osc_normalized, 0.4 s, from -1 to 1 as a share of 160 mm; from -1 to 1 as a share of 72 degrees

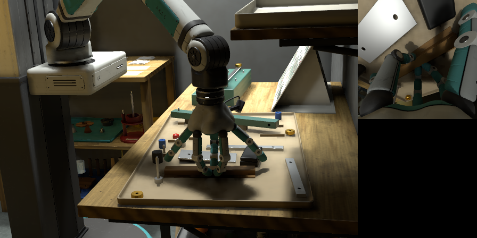R 573 -410 21, 0 0 -100, 8 -100 0, 21, tips 0 -18 146, 107 -35 134, 10 16 145, -9 16 146, -106 -35 135. Base. Camera 764 -1410 438, -24 93 -29, 97 24 -6

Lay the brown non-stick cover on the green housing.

[-0.001, -0.001, 0.104, 0.000, 0.000, 0.000, 0.93, 0.000, 0.000, 0.000, -0.042, 0.013, 0.029, 0.007, 0.000, 0.005, -0.008, -0.002, 0.004, 0.023, 0.006, 0.023, 0.000, 0.000, 0.000]
